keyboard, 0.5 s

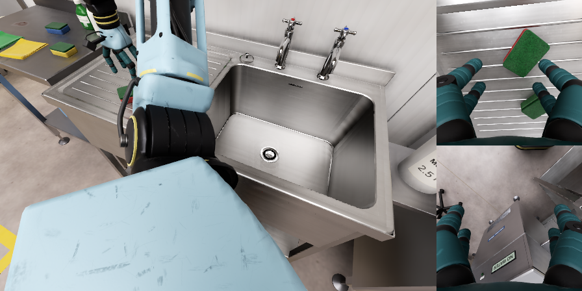R 428 269 -175, 0 100 0, -34 0 94, 112, tips 19 -66 131, 19 66 131, -19 66 131, -19 -66 131. L -292 362 572, 1 100 -1, -86 1 51, 72, tips 19 45 132, 19 -43 133, -19 -43 133, -19 43 133. Camera 1379, 0 80 59, 100 0 0

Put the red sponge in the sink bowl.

L> a18 f19 w12 e22 z15 thumb 0 10 -1 index 0 -14 -2 middle 0 -14 -2 ring 0 14 -2
